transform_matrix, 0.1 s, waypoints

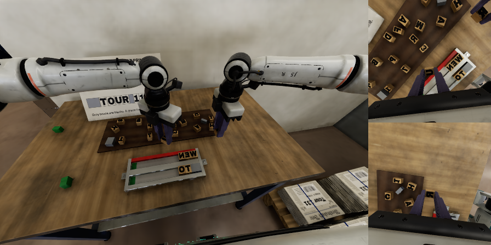R 461 -192 75, 0 0 -100, -100 -6 0, 29. L 443 27 81, 1 0 -100, -60 -80 -1, 29. Base. Camera 150 -10 465, 69 -9 -72, -12 -99 0
right matrix: 0.059 -0.998 -0.001 0.461 -0.998 -0.059 -0.001 -0.192 0.001 0.001 -1.000 0.075; gripper: 0.029
left matrix: 0.798 -0.603 0.012 0.443 -0.603 -0.798 -0.002 0.027 0.010 -0.006 -1.000 0.081; gripper: 0.029
base: 0.000 0.000 0.000

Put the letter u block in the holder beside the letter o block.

right matrix: 0.065 -0.998 0.001 0.462 -0.998 -0.065 -0.003 -0.192 0.003 -0.001 -1.000 0.075; gripper: 0.022
left matrix: 0.506 -0.862 0.002 0.388 -0.862 -0.506 -0.003 0.015 0.004 0.000 -1.000 0.076; gripper: 0.022
base: 0.000 0.000 0.001
